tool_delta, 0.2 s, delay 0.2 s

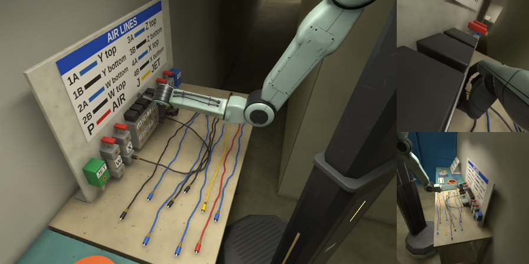R -156 717 918, -24 97 9, 33 0 94, 0, tips 23 42 128, 29 68 131, 8 54 76, -13 52 67. Base. Camera 762, 0 66 76, 100 0 0

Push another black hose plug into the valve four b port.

R504499499500500500500t504520489i500479485m500500500r500500500 B500500500
